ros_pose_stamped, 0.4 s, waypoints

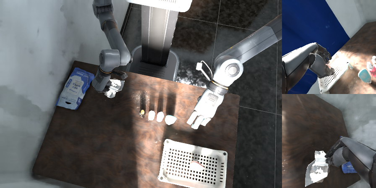R 435 -162 52, -19 10 -98, 80 -56 -21, 0, tips 14 39 124, 24 50 125, 6 49 126, -13 48 121. L 542 243 251, 26 -6 -96, -93 25 -26, 30, tips 17 -23 123, 26 -70 124, 6 -70 125, -13 -40 66. Camera 762 92 1019, -33 -8 -94, -23 97 0
right_pose: {position: {x: 0.4350, y: -0.1624, z: 0.0519}, orientation: {x: -0.882, y: -0.459, z: 0.064, w: 0.087}}
right_gripper: {position: 0.0000}
right_thumb: {thumb_x: 0.0136, thumb_y: 0.0390, thumb_z: 0.1239}
right_index: {index_x: 0.0237, index_y: 0.0497, index_z: 0.1246}
right_middle: {middle_x: 0.0056, middle_y: 0.0490, middle_z: 0.1255}
right_ring: {ring_x: -0.0126, ring_y: 0.0479, ring_z: 0.1207}
left_pose: {position: {x: 0.5419, y: 0.2433, z: 0.2507}, orientation: {x: -0.605, y: 0.785, z: -0.103, w: 0.083}}
left_gripper: {position: 0.0302}
left_thumb: {thumb_x: 0.0165, thumb_y: -0.0235, thumb_z: 0.1234}
left_index: {index_x: 0.0256, index_y: -0.0701, index_z: 0.1243}
left_middle: {middle_x: 0.0056, middle_y: -0.0702, middle_z: 0.1245}
left_ring: {ring_x: -0.0131, ring_y: -0.0403, ring_z: 0.0664}

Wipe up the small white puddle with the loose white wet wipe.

right_pose: {position: {x: 0.4470, y: -0.1699, z: 0.0269}, orientation: {x: -0.868, y: -0.485, z: 0.062, w: 0.083}}
right_thumb: {thumb_x: 0.0174, thumb_y: 0.0472, thumb_z: 0.1217}
right_index: {index_x: 0.0238, index_y: 0.0446, index_z: 0.1230}
right_middle: {middle_x: 0.0056, middle_y: 0.0455, middle_z: 0.1237}
right_ring: {ring_x: -0.0130, ring_y: 0.0478, ring_z: 0.1207}
left_pose: {position: {x: 0.5421, y: 0.2433, z: 0.2502}, orientation: {x: -0.605, y: 0.785, z: -0.106, w: 0.082}}
left_gripper: {position: 0.0307}
left_thumb: {thumb_x: 0.0165, thumb_y: -0.0236, thumb_z: 0.1234}
left_index: {index_x: 0.0256, index_y: -0.0692, index_z: 0.1244}
left_middle: {middle_x: 0.0056, middle_y: -0.0704, middle_z: 0.1243}
left_ring: {ring_x: -0.0131, ring_y: -0.0403, ring_z: 0.0663}
